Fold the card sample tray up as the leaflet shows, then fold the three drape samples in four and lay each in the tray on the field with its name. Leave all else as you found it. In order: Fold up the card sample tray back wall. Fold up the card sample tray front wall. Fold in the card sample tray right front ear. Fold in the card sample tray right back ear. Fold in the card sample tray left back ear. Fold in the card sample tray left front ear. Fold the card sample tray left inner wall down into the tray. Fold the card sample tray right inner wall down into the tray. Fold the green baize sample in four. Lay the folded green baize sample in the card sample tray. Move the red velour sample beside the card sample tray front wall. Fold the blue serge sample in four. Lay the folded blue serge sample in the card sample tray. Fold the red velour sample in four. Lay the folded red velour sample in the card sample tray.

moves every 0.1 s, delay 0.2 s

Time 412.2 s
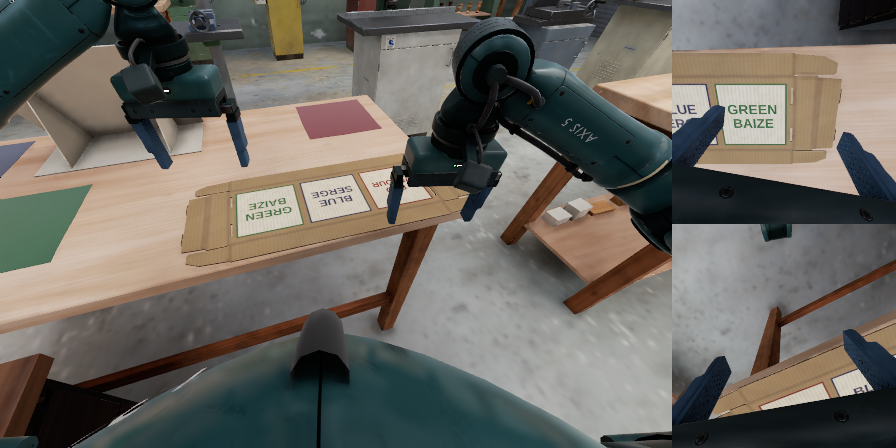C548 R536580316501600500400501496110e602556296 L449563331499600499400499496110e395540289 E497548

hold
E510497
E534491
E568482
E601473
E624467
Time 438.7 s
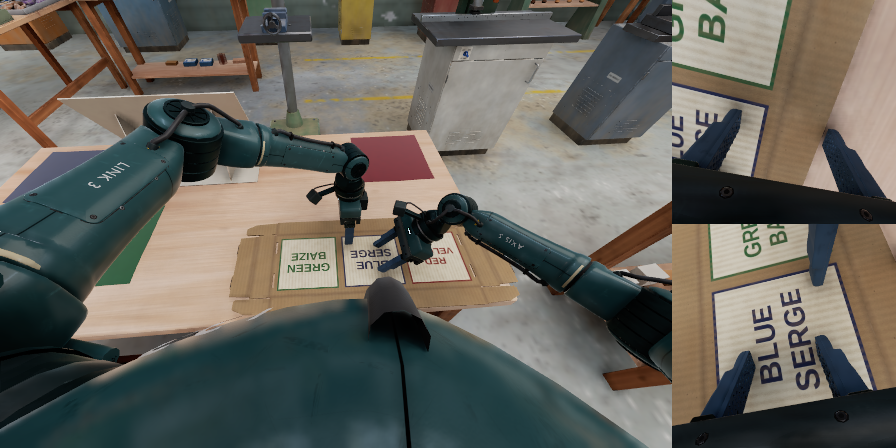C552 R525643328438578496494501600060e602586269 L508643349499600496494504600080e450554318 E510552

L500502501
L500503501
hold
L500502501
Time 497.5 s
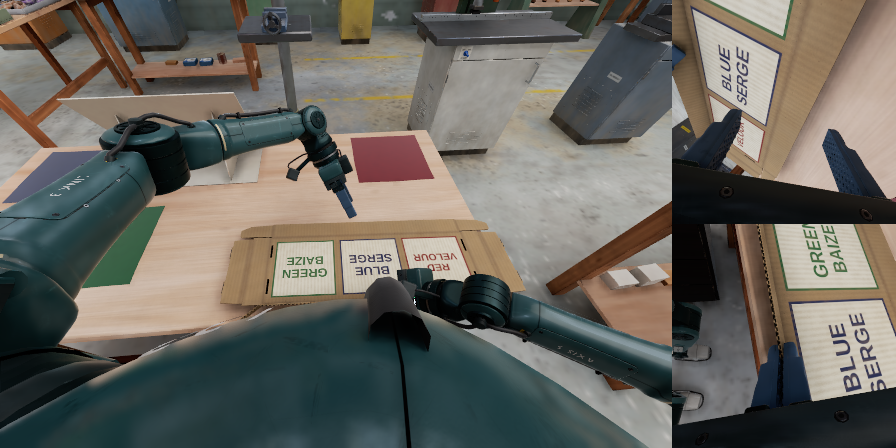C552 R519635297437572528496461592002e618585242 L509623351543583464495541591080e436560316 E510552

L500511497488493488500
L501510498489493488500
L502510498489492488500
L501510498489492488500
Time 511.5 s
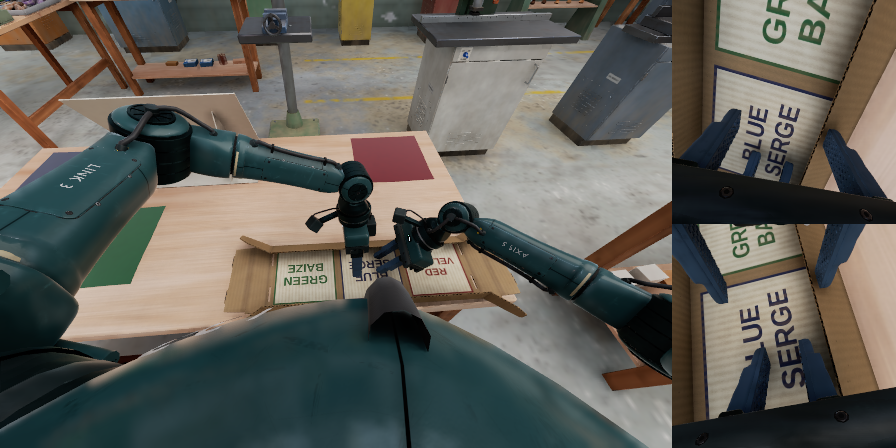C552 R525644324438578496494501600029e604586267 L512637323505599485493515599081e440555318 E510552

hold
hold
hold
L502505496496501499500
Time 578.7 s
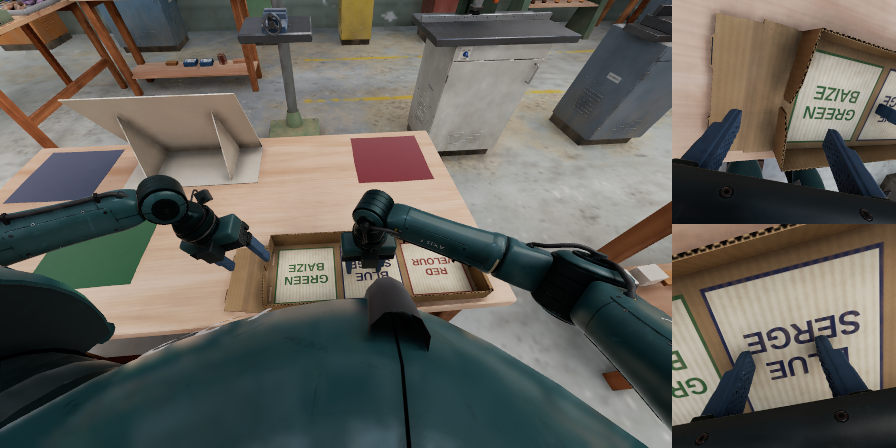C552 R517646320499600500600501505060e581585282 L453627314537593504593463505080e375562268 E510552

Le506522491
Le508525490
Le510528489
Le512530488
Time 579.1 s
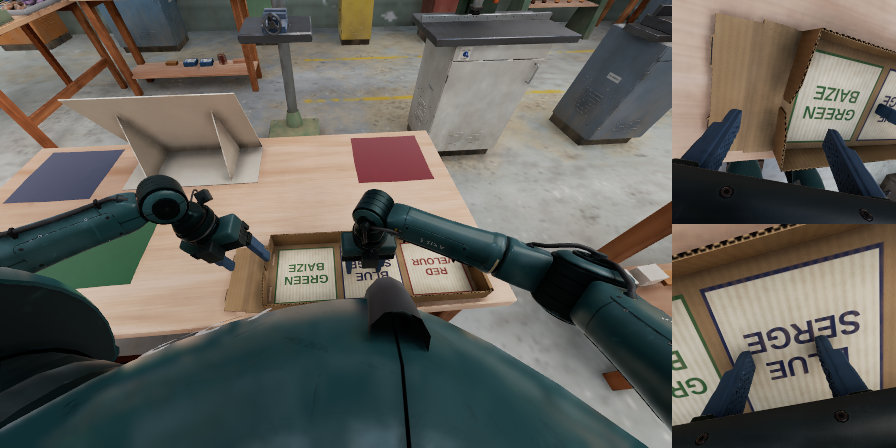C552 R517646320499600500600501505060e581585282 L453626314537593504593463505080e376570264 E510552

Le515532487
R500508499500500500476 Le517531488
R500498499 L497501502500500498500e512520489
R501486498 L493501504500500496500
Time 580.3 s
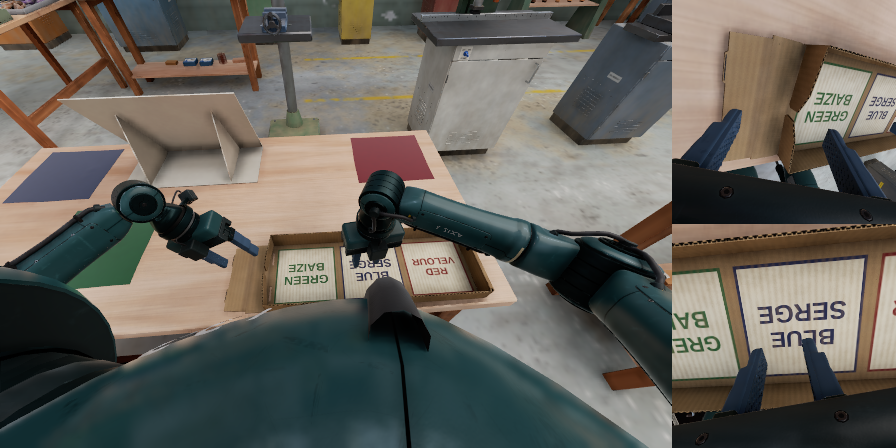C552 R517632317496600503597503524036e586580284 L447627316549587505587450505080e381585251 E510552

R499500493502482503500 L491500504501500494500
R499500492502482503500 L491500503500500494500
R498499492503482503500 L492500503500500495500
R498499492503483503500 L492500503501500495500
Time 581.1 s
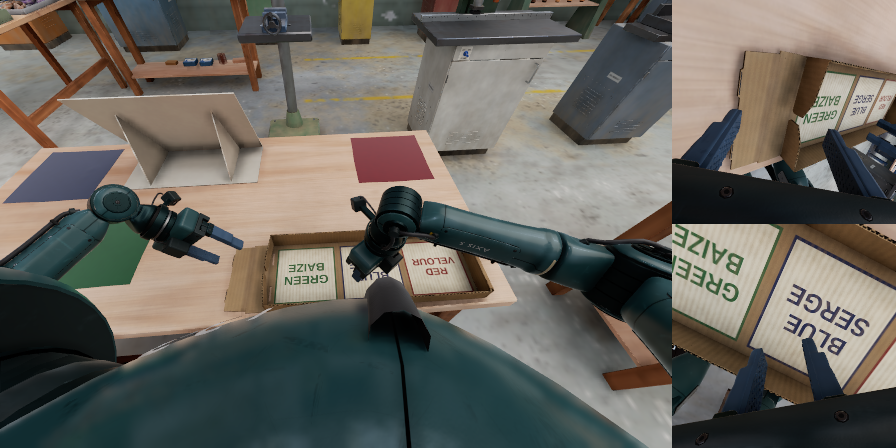C552 R515631311483598506571508570036e593578280 L439627320563577506577436504080e381585246 E510552

R499499491502482503500 L499503500500500498500
R499499491502482504500 L499502500500500498500
R499499492503483504500 L499502500500500498500
R499500491503483503500 L500503500500500498500
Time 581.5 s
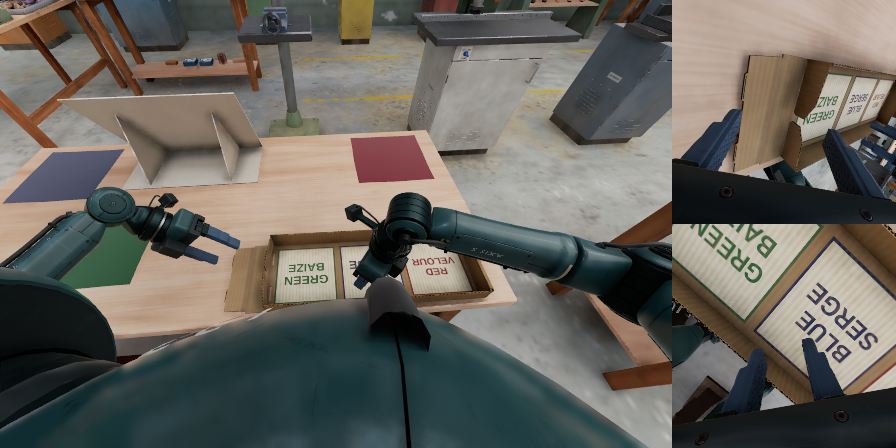C552 R514631307478597505550507586036e597577279 L438628320566575506574433504080e382586246 E510552

R498500491503482503500 L500503500500500498500
R499500491502482503500 L499502500500500497500
R499499491502482504500 L499502500500500497500
R499498491503482504500 L500503499500500498500
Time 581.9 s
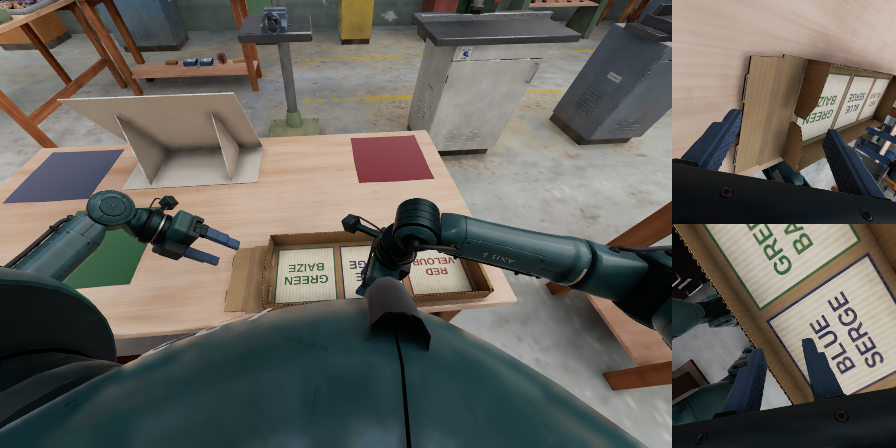C552 R513631304472596502526505596036e600577277 L438629320569572506572431504080e382587245 E510552

R499499492503483503500 L500503499501500498500
R499500492503484503500 L499503500501500498500
R498506492502489502500
R499514492500495501500
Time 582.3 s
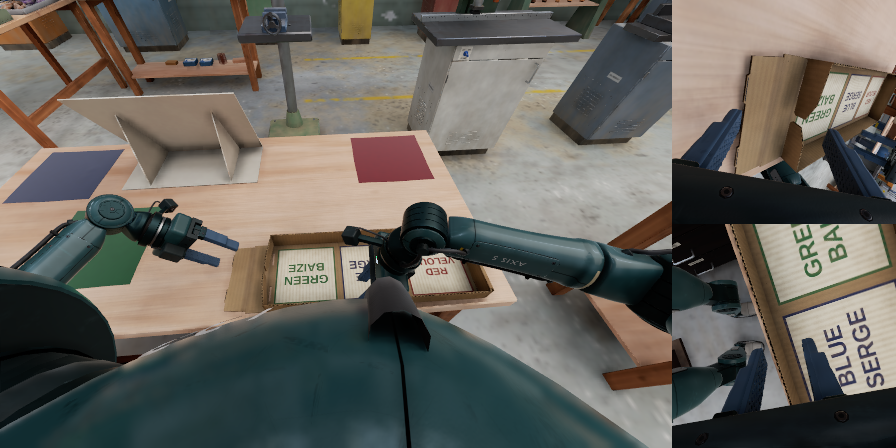C552 R513630300467594498501502600036e602576276 L438630320571570506570428503080e383588244 E510552

R500520495
R501522499500500500500
R501519500
R500514499
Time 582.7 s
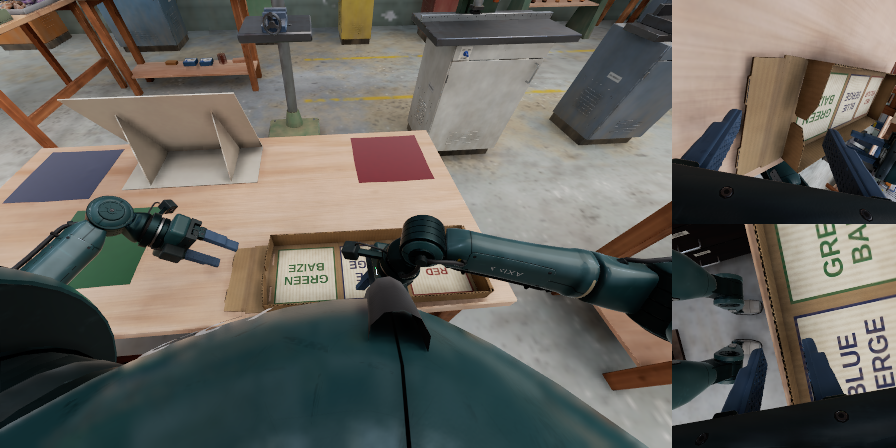C552 R513636297466594496493501600036e603578274 L437630320572569506569428503080e384589244 E510552

R500507499
hold
hold
hold
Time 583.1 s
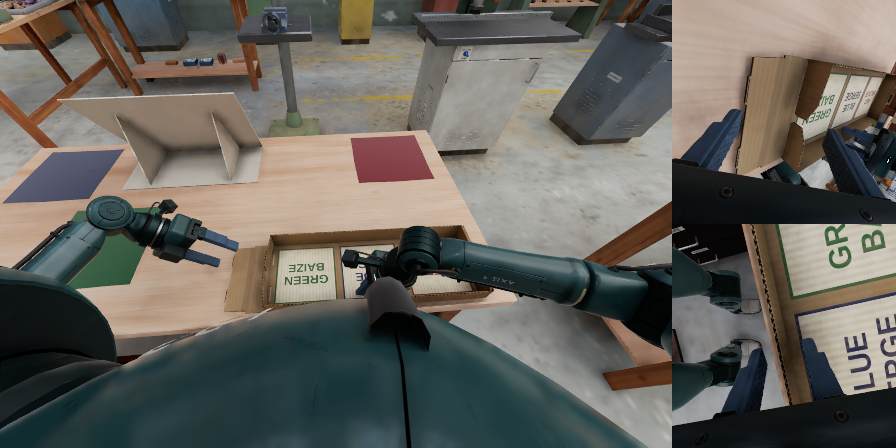C552 R513641297466594497493501600036e602580273 L437630320572569506569428503080e383589244 E510552

hold
L500499499
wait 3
R500500500500500500464
hold
hold
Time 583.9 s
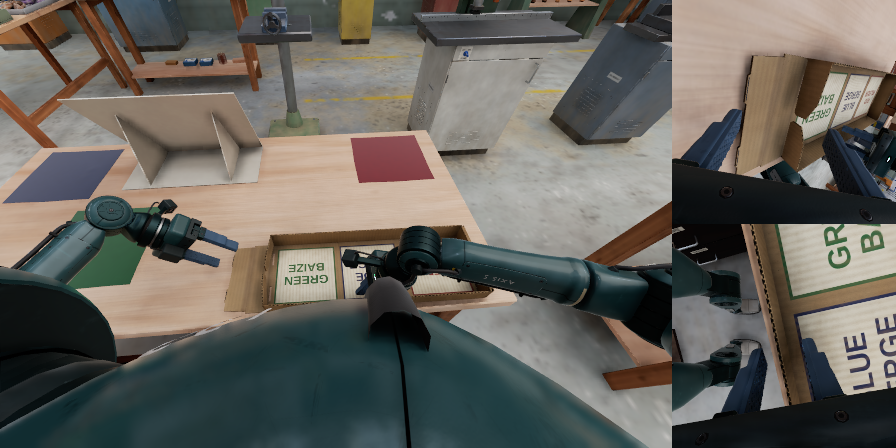C552 R513641297466594497493501600036e602580273 L438630320572569506569428503080e383589244 E510552

hold
hold
hold
hold
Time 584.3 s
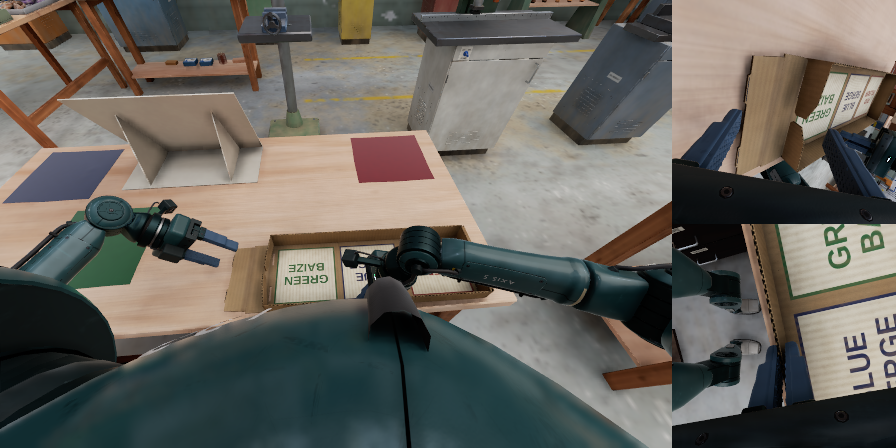C552 R513641297466594497493501600004e602580273 L437630320572569506569428503080e383589244 E510552

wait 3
R500498500502500501500
R501495501505500502500
R501493501507500502500
R501493502507500502500
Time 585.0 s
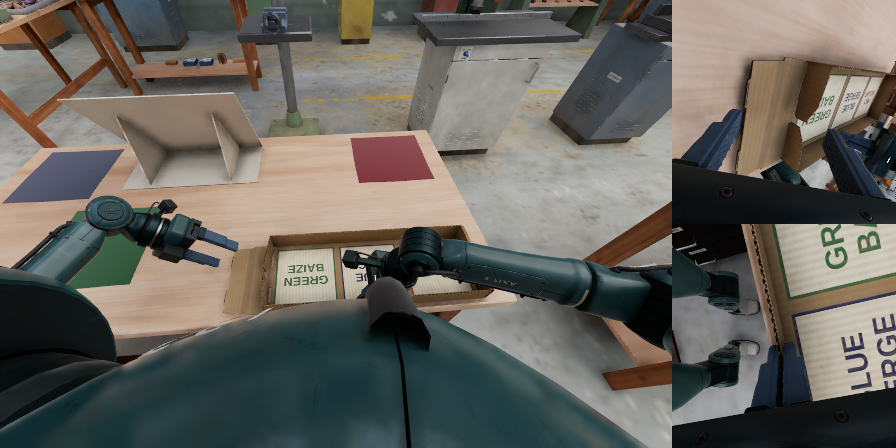C552 R513640297465594499493499600002e603580272 L438630320572569506569428503080e383589244 E510552

R500494504
R500495508
R499496511
R499496511501500500500
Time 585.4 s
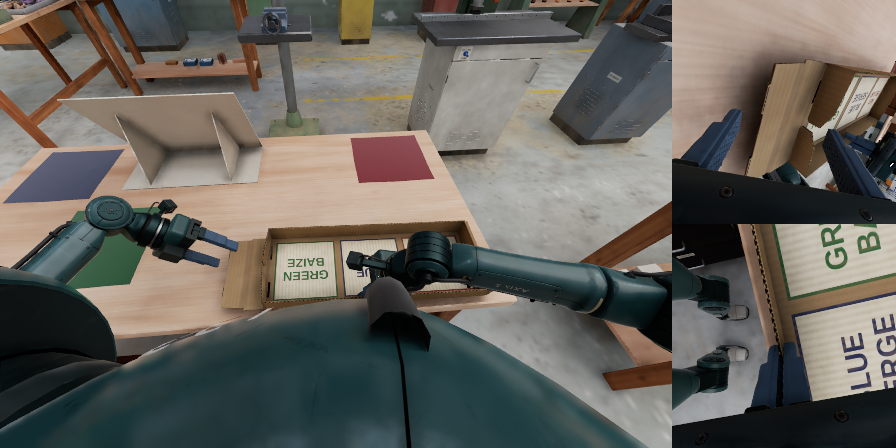C552 R513638298463593505493492599002e605580270 L437630320572569506569428503080e383589244 E510552

R499496510
R499496509
R500498506
R500499502
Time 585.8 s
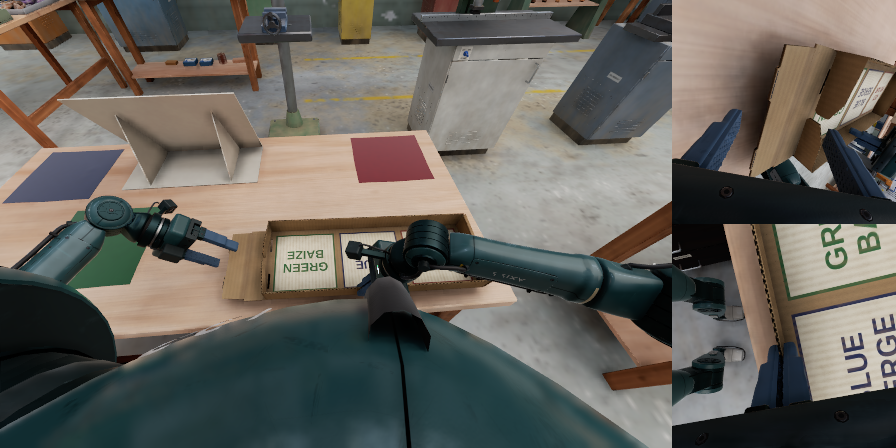C552 R513636303463593506493491599002e604578272 L437630320572569506569428503080e383589244 E510552

hold
hold
hold
L503509500499500499500
L506516500
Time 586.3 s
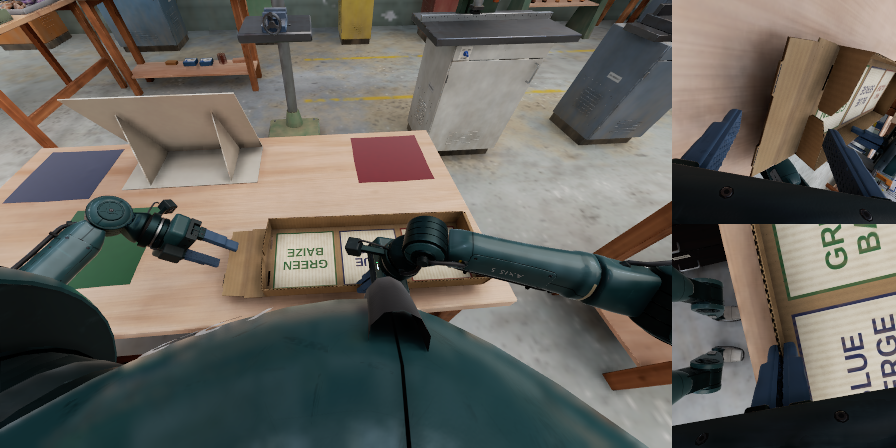C552 R513636304463593506493491599002e604578273 L437630320572569506569428503080e383589244 E510552

L508514500500499499500
L509507501
L510502500500500500500
L510500501
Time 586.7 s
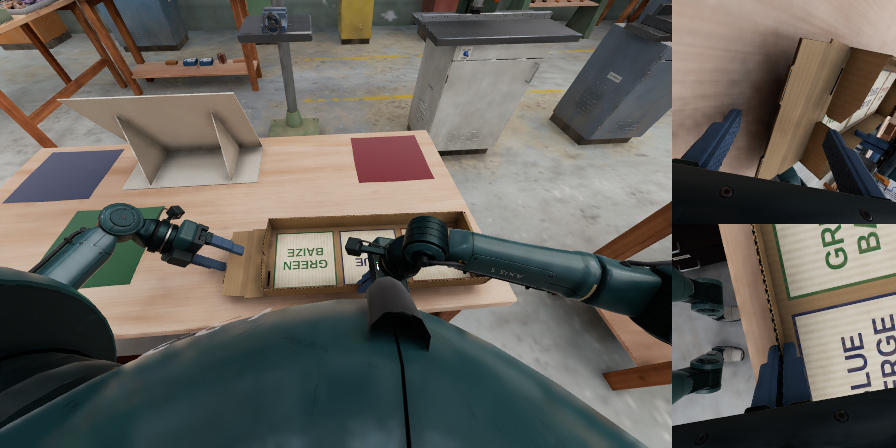C552 R513636304463593506493491599002e604578273 L440635320573568507568427504080e385591244 E510552

L510500500
L510500501
L510500501
L509500501
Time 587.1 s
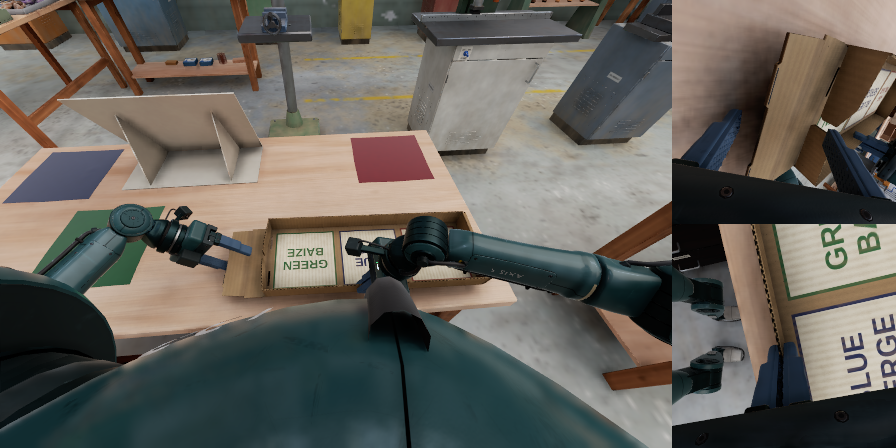C552 R513636304463593506493491599002e604578273 L444635320573568506568427504080e386592245 E510552

L506500501
hold
L500500500
hold
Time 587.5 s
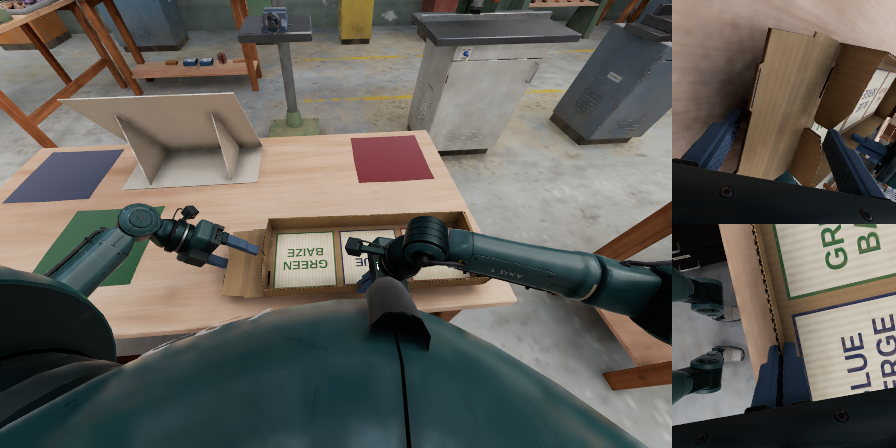C552 R513636304463593506493491599002e604578273 L447635320573568506568427504080e387593246 E510552

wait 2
R500503501497500499500
R500505501494500499500
R500506501493500499500
R500506501494500499500
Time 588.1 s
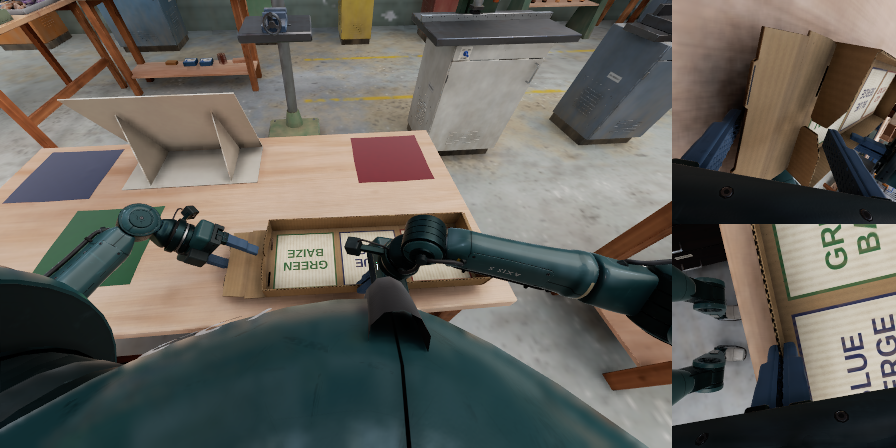C552 R512637304464593503493494600002e603578273 L447635320573568506568427504080e387593246 E510552

R500505501
R500504501
R501503500
R501504500499500499500
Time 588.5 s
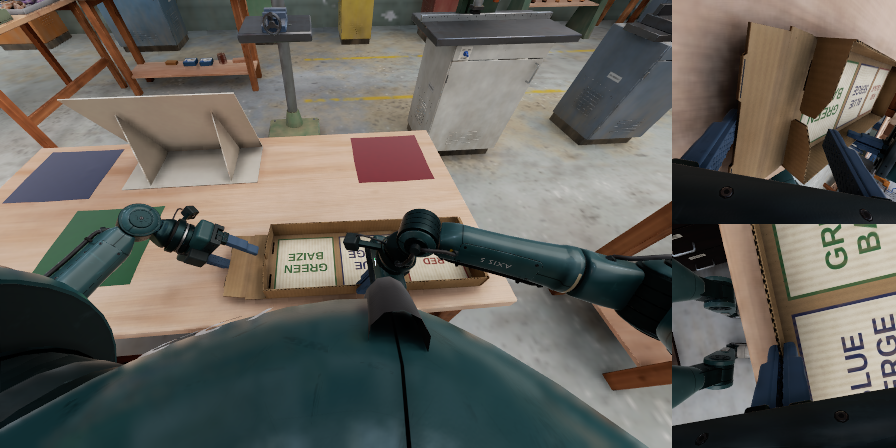C552 R512639304464593497493501600002e601579275 L447635320573568506568427504080e388593246 E510552

hold
hold
hold
R500500500500500500534
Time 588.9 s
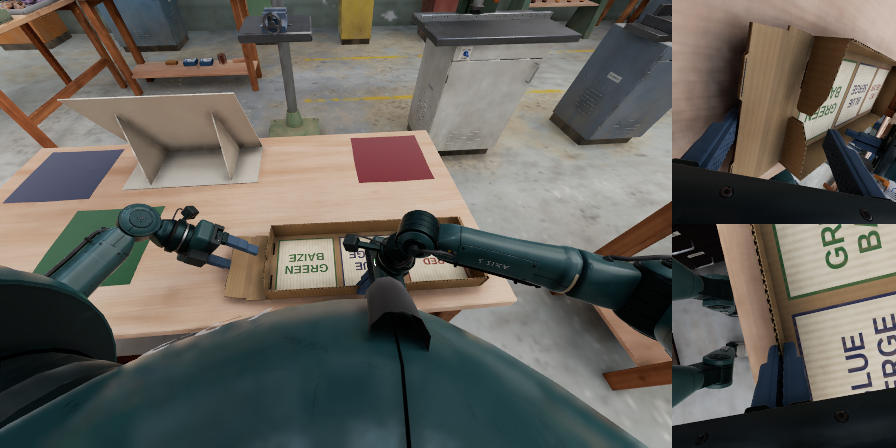C552 R513640304465593497493501600002e601579275 L447635320573568506568427504080e388593246 E510552

hold
hold
hold
hold
R500500500
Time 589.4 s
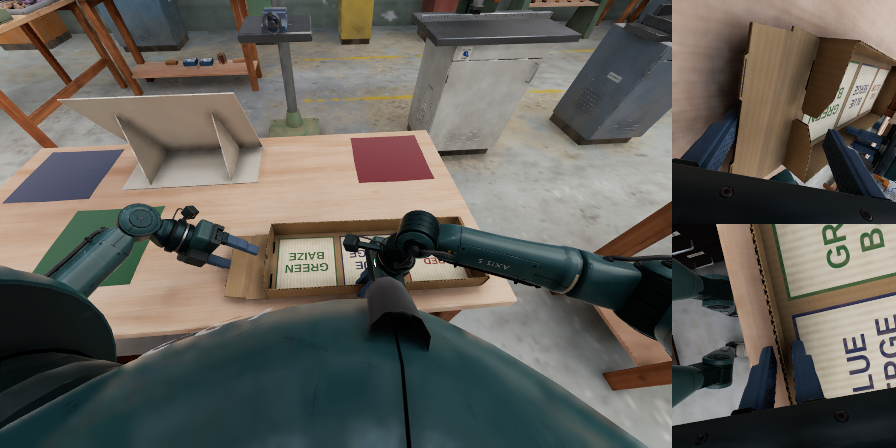C552 R513640304465593497493501600021e601579275 L447635320573568506568427504080e388593246 E510552

hold
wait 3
R500490500
R500479499
R500474500
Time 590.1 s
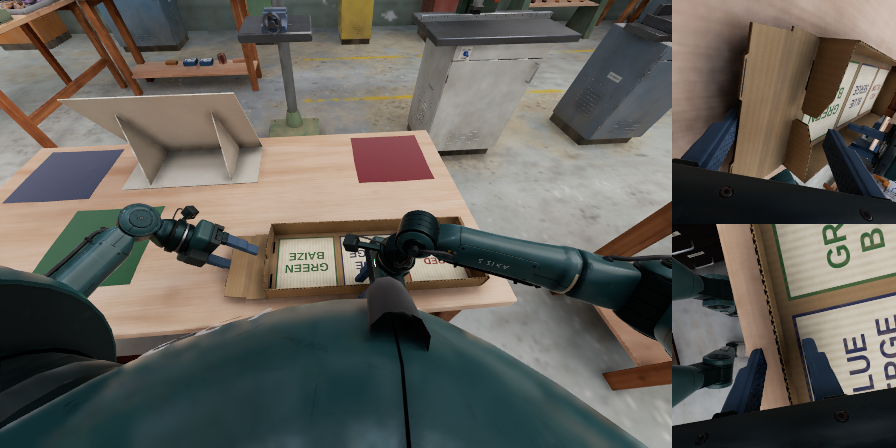C552 R513640304465594497493501600036e601579275 L447635320573568506568427504080e388593246 E510552

R500478503
R498486521
R496497539500500499500
R496508549
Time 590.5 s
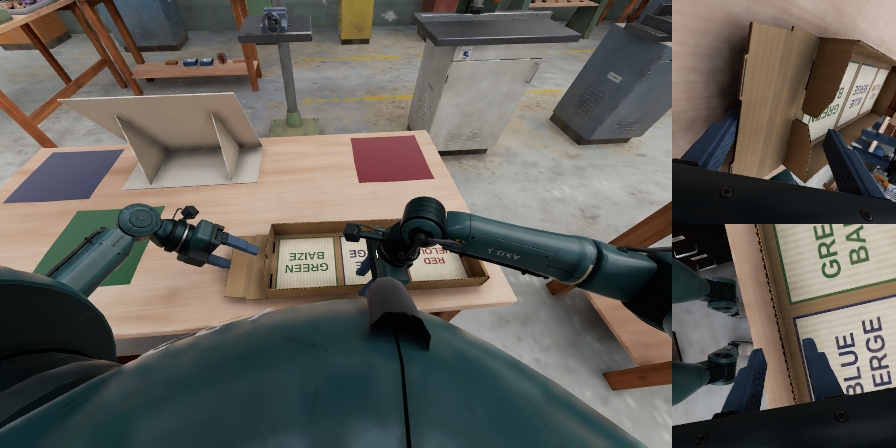C552 R513631305465593497493501600036e602575276 L447635320573568506568427504080e388593246 E510552

R497516546500500499500
R499522531
R499525515
R500520504
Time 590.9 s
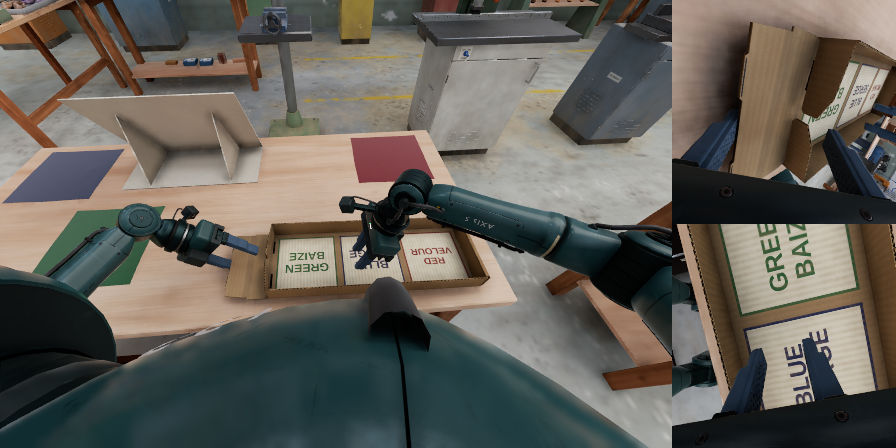C552 R511633322466594496493502600036e593575283 L447635320573568506568427504080e388593246 E510552

R500511501
R500504500
hold
hold
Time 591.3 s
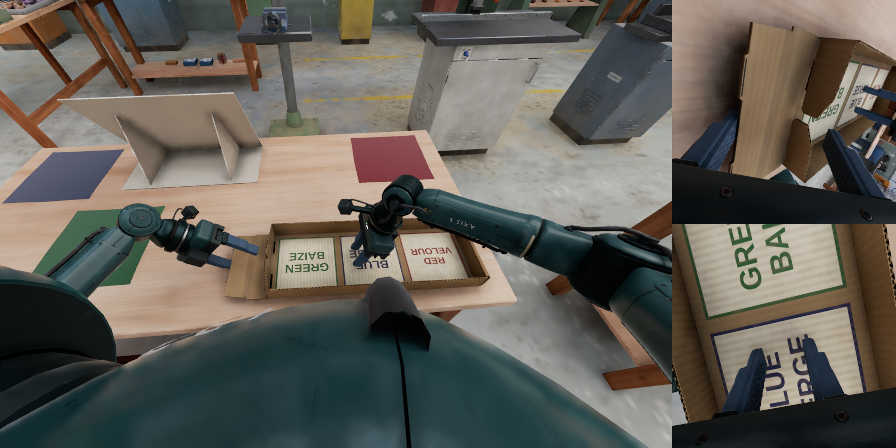C552 R511641326466594497493501600036e590577283 L447635320573568506568427504080e388593246 E510552

R500502500
R500504501 L501500500
R500505502
R500504502 L501499500
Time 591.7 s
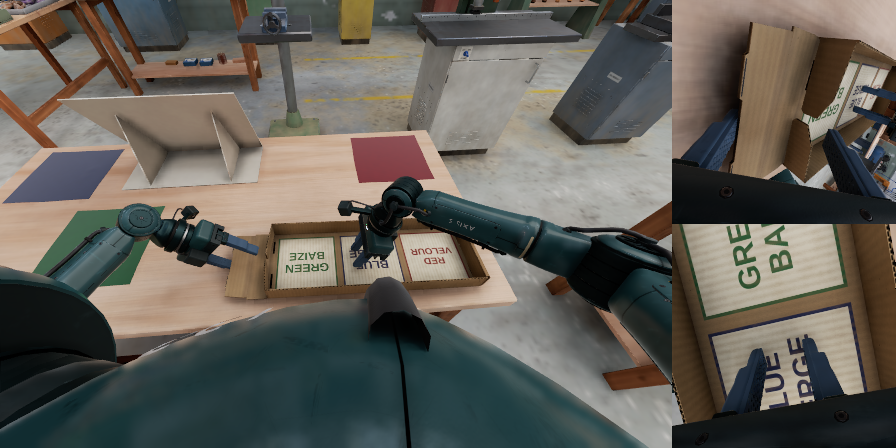C552 R511641326466594497493501600036e590578283 L447635320573568506568427504080e388593246 E510552

R499504501500500501500 L501499500
R499504500
R499504500 L501500500
R500504500
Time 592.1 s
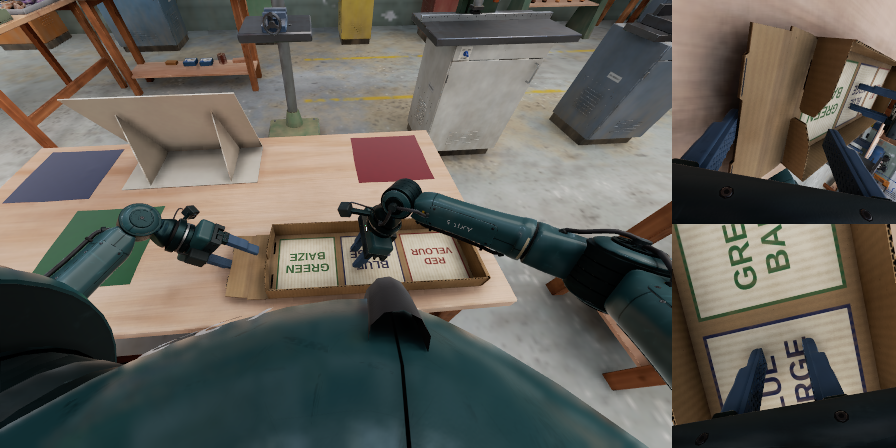C552 R511643327465594497493501600036e589578283 L448635320573568506568427504080e388593246 E510552

R500505500
R500505500 L501499500
R500505499
R500506499
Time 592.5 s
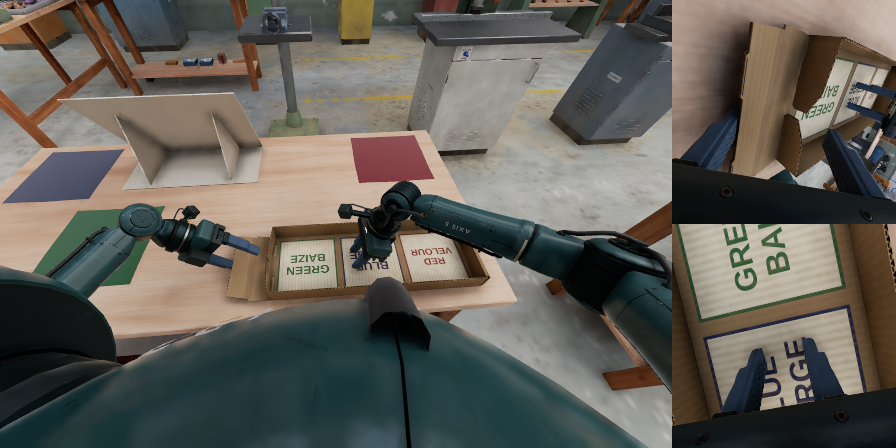C552 R511645327465594497493501600036e589579283 L448635320573568506568427504080e388593246 E510552

R500508499 L501500500
R500509499
L501500500500500500500
hold
L501500501
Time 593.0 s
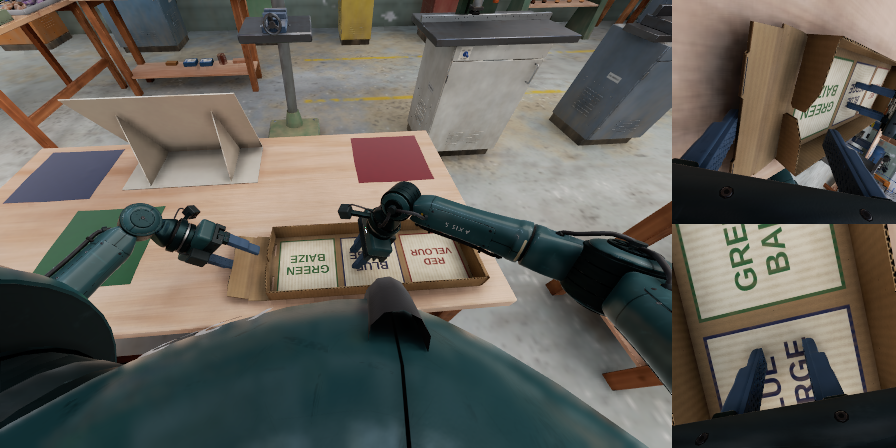C552 R511645327465594497493501600036e589579283 L448635320572569506568427504080e388593246 E510552

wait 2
L500496501
L500492500
L502490501500500502500
L504490501500499504500
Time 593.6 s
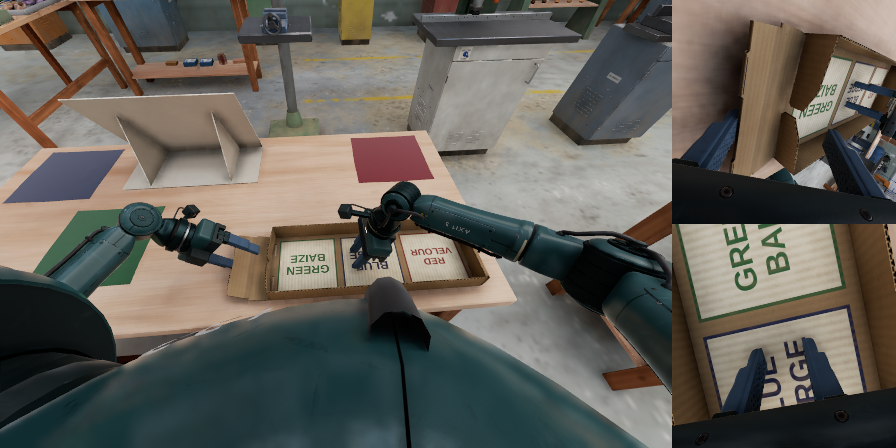C552 R511645327465594497493501600036e589579283 L448634320573569506568427504080e387593246 E510552

L506490502500499507500
L508491502499500509500
L509491502499500510500
L510492502499500511500
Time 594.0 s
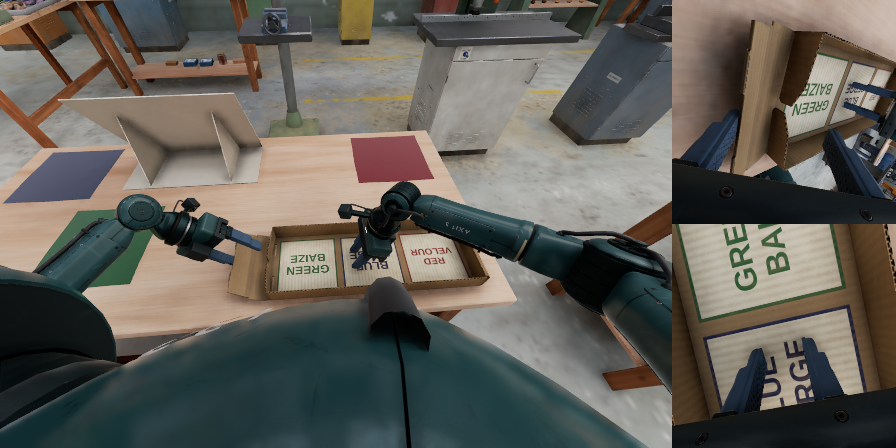C552 R511645327465594497493501600036e589579283 L450630320567574507574433505080e386591248 E510552

L510491502499500511500
L509490502499500510500
L511491502500500508500
L513492502500500507500
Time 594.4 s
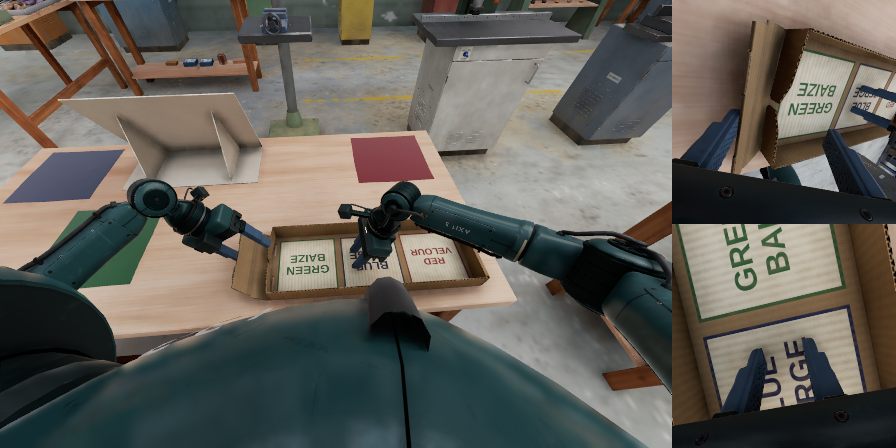C552 R511645327465594497493501600036e589579283 L454626321555584506583445506080e385589255 E510552

L515493502499500507500
L516495502499500507500
L516496502499501507500
L517498502499500507500
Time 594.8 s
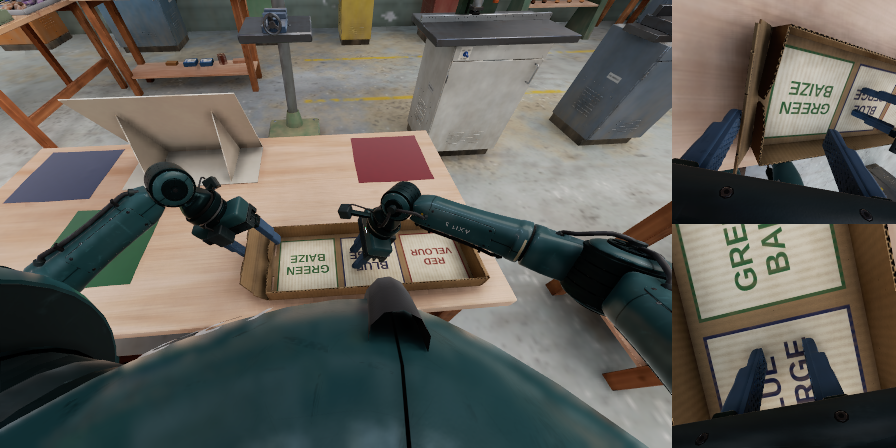C552 R511645327465594497493501600036e589579283 L459622321545589505589455506080e388590263 E510552

L517499502499500506500
L516500501500500505500
L514501501500500504500
L512502501499500504500
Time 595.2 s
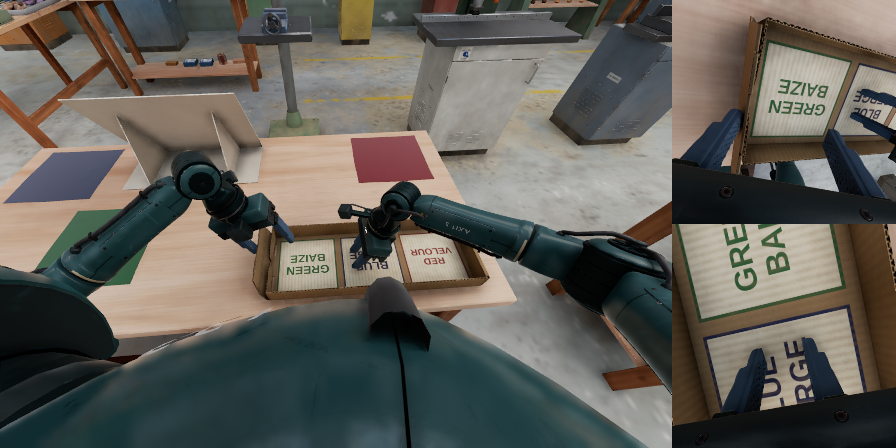C552 R511645327465594497493501600036e589579283 L466621322536593504593464506080e394592271 E510552

L508501502
L503501501
hold
hold
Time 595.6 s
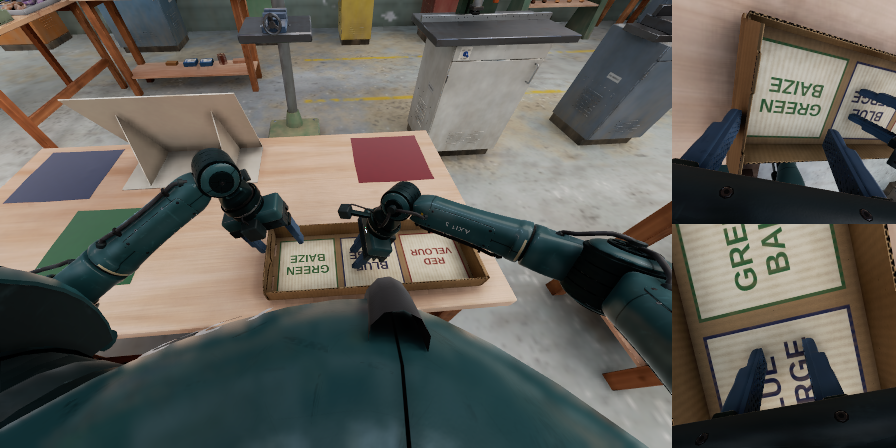C552 R511645327465594497493501600036e589579283 L470621322532595503595468507080e399594276 E510552

hold
L489501500500500498500
L477502499501500496500
L471505498501500495500e475490475
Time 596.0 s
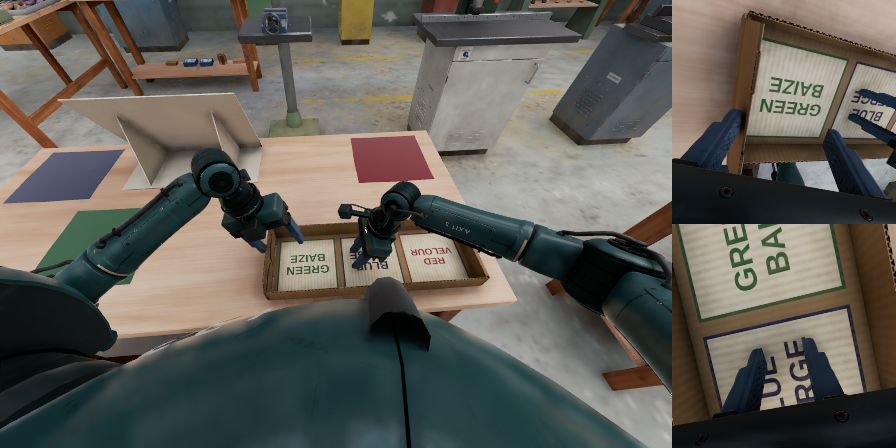C552 R511645327465594497493501600036e589579283 L470621322532595503595468506080e399594276 E510552

L474508498500500495500e479491476
L476513499e483492479
L476516499
L473509498
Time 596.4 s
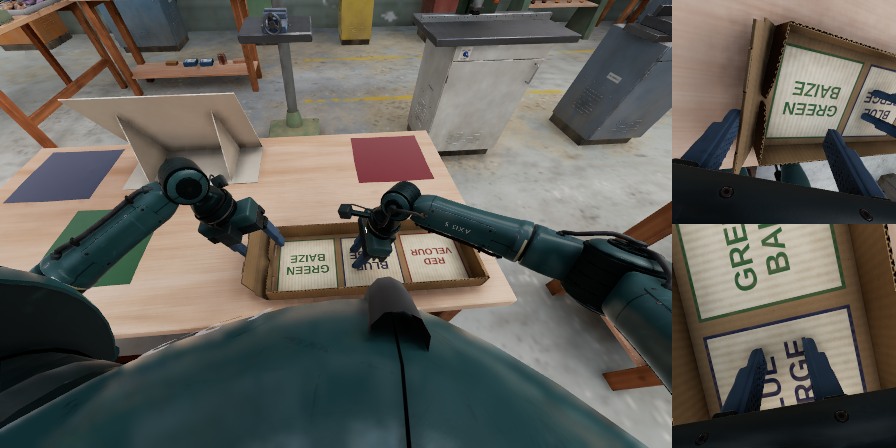C552 R511645327465594497493501600036e589579283 L459624321538592504592462506080e390590267 E510552

L472500498
L481497499
L493499500
hold
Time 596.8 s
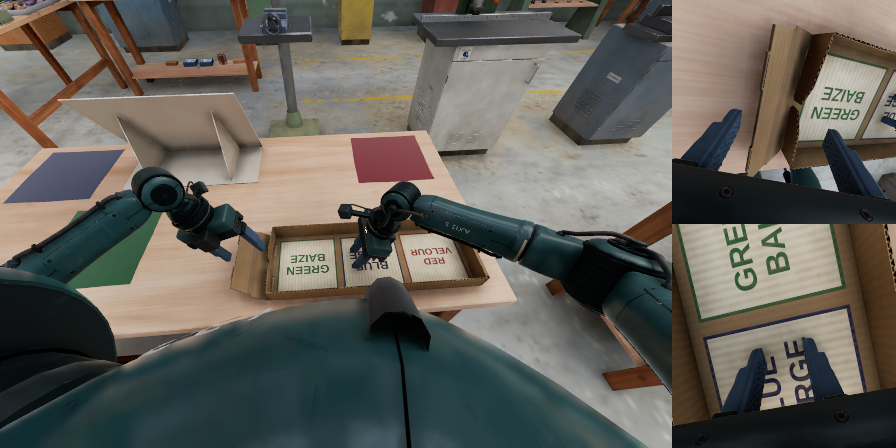C552 R511645327465594497493501600036e589579283 L448626320538592504592462506080e383585260 E510552

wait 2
L500501501
L500501502
hold
L500501501
hold
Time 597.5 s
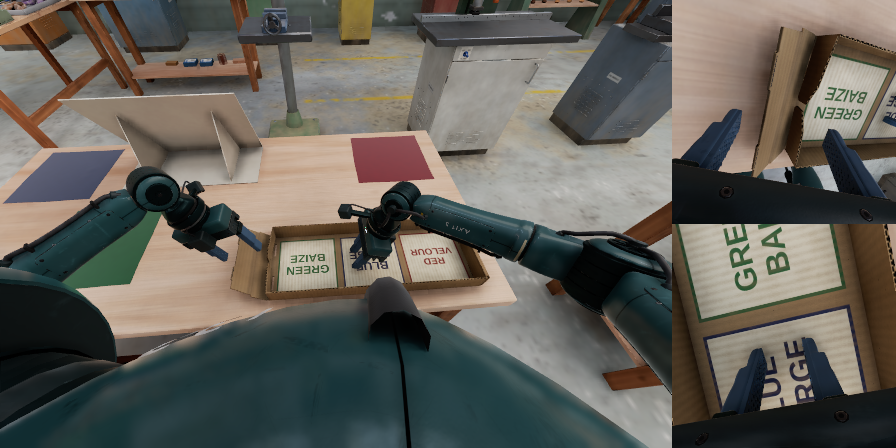C552 R511645327465594497493501600036e589579283 L447626320538592504592462506080e382584259 E510552

hold
L485498500500500500460
L471496499500500500460
L465500499500500499460e485481482
L469507500500500498467e491489483
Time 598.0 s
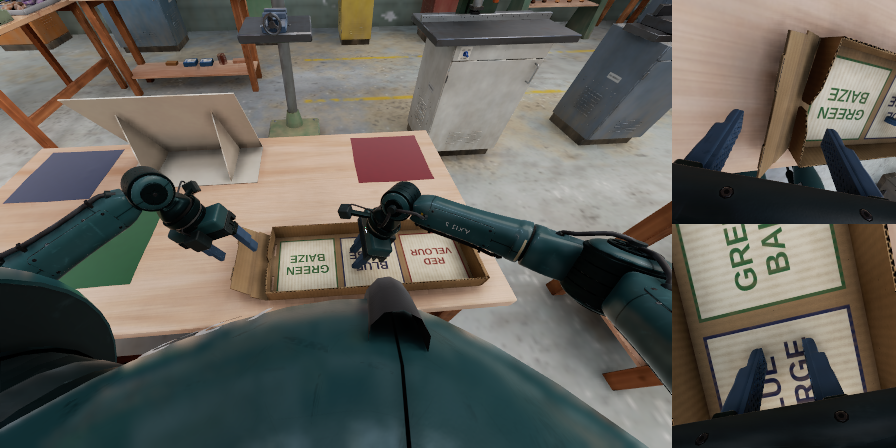C552 R510645327465594497493501600036e588579283 L443625320538592504592462506072e381582258 E510552

L478515501500500498500
L487519501500500498500
L496516501
L499509501
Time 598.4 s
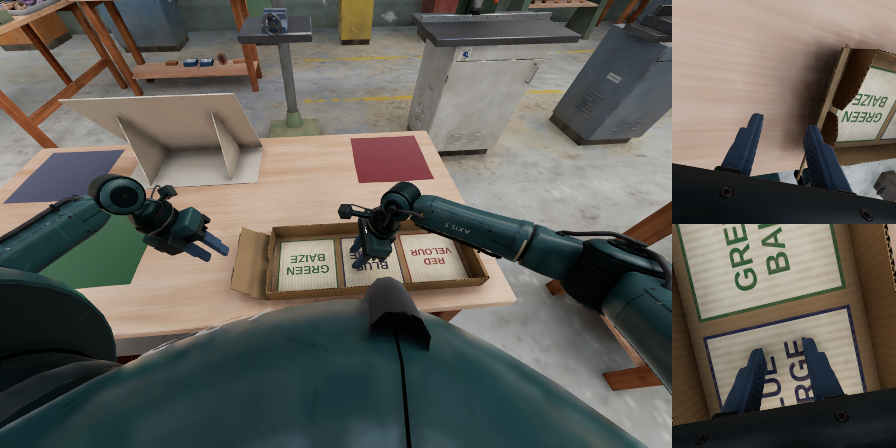C552 R511645327465594497493501600036e589579283 L432629319541591505591459506036e377577252 E510552

hold
hold
hold
L504507501500500498500
L508513501500500496500
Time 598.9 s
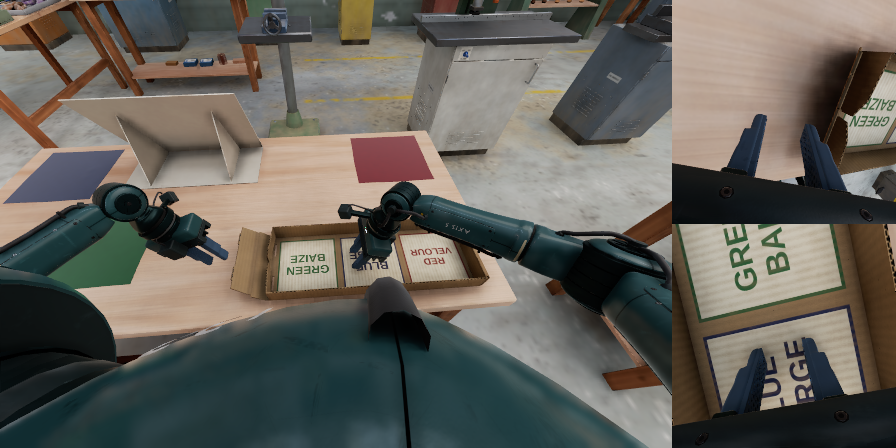C552 R511645327465594497493501600036e589579283 L432632319541591505591459506035e377578251 E510552

L512511501500500496500
L513504502500500497500
L513496502
L512491501
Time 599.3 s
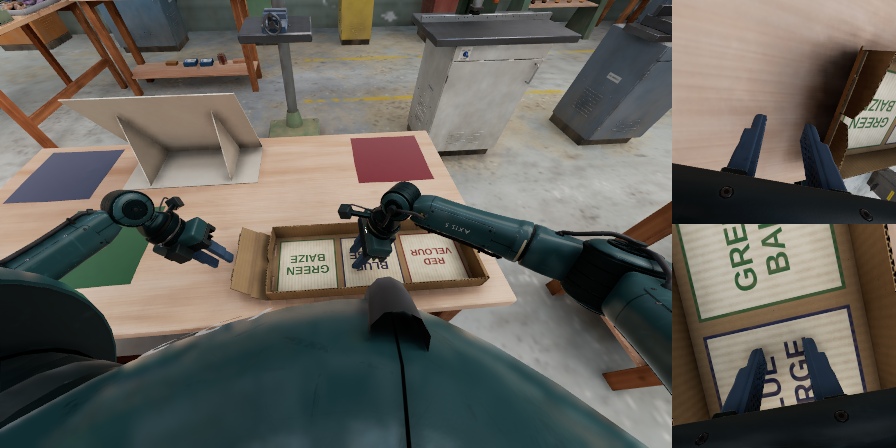C552 R511645327465594497493501600036e589579283 L435636319545589505589455506035e379581250 E510552

L512488501500500501500
L513488501500500502500
L515489502500500503500
L516489502499500504500
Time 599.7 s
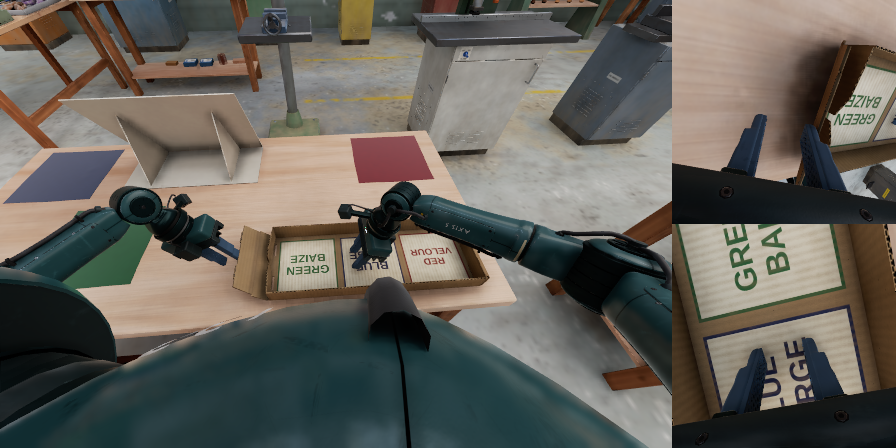C552 R511645327465594497493501600036e589579283 L440633320546589505589454506035e380582252 E510552

L516491502499500505500
L517493502500500505500
L517495502500500505500
L518497502499500506500
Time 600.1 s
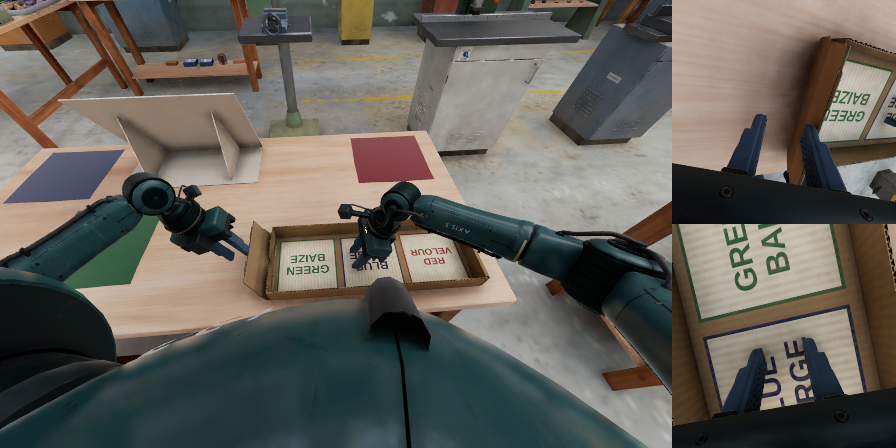C552 R511645327465594497493501600036e589579283 L446628320540591504591460506034e382584258 E510552

L518499502499500507500
L517500502499500507500
L513501502499500506500
L510501502499500504500
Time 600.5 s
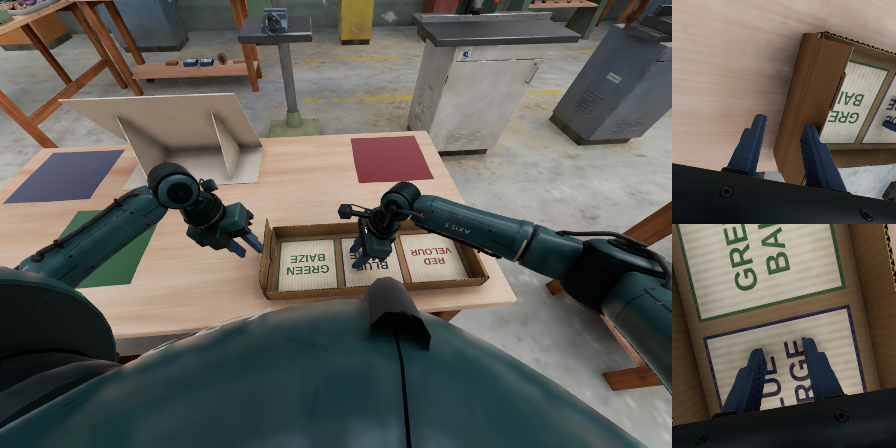C552 R511645327465594497493501600036e589579283 L454626321532595504595468507034e387588265 E510552

L509502502500500504500
L510503502500500504500
L510505502500500504500
L509506502500501503500
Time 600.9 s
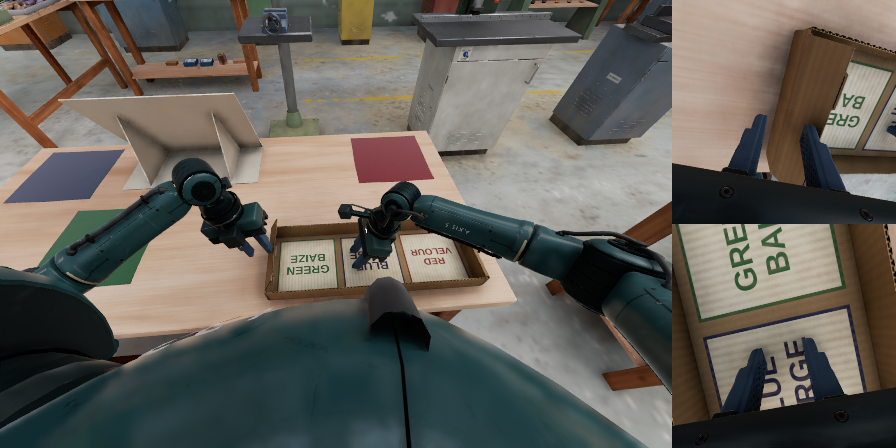C552 R511645327465594497493501600036e589579283 L458627321523597503597477507034e392590271 E510552

L507507502500500503500
L506507502499500504500
L504507502499500506500
L502507501499500508500
